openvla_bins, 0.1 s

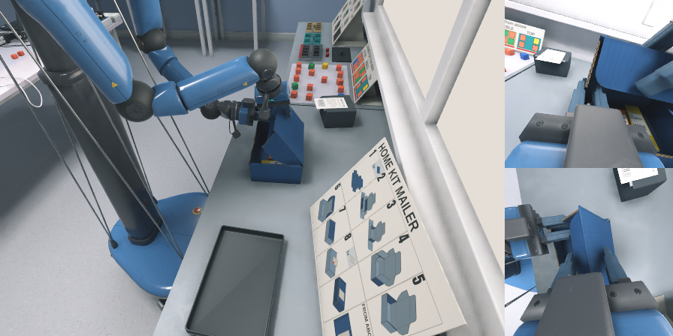R 82 -173 947, 26 38 89, 97 -8 -25, 53. L 80 -183 1039, 99 10 -2, -8 64 -76, 18. Base. Camera 675, -4 -74 -67

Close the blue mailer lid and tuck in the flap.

128 128 128 128 128 128 143 123 128 129 131 130 130 49 128 128 128
